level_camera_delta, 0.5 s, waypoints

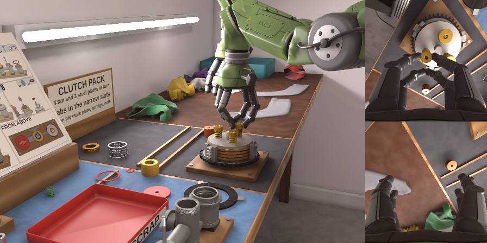R 144 250 1173, 0 100 0, -81 0 -59, 126, tips 18 -74 147, 18 74 146, -18 74 146, -18 -74 147. L 133 287 925, 0 100 0, -96 0 -27, 18, tips 19 17 146, 18 -17 146, -18 -6 142, -18 6 142. Base. Camera 391, 0 29 96, 100 1 0

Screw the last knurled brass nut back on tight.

R500500500t500500500i500500500m500499501r500500500 L519499494500632500485t500485494i500523490m500510494r500490494 B500500500
